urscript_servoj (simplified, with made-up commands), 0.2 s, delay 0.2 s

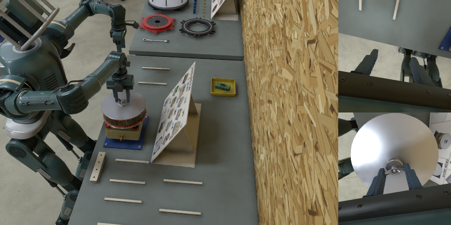R joints 111 18 -101 99 -71 83 164, 411 -17 1028, 0 -1 -100, 100 7 0, 40. L joints 97 80 -78 126 103 -105 49, 330 332 1052, 0 0 -100, 3 -100 0, 70. Torso joints 391. Base. Camera 769 -1126 2019, -10 72 -68, 99 12 -1
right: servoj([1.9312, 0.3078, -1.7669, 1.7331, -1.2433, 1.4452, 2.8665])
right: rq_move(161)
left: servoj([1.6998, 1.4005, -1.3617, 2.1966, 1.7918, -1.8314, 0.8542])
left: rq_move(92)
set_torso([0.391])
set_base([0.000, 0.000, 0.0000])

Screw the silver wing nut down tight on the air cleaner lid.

right: servoj([1.9362, 0.3049, -1.7739, 1.7276, -1.2369, 1.4410, 2.9354])
right: rq_move(185)
left: servoj([1.6995, 1.4008, -1.3620, 2.1959, 1.7916, -1.8311, 0.8533])
set_base([0.000, 0.000, 0.0001])
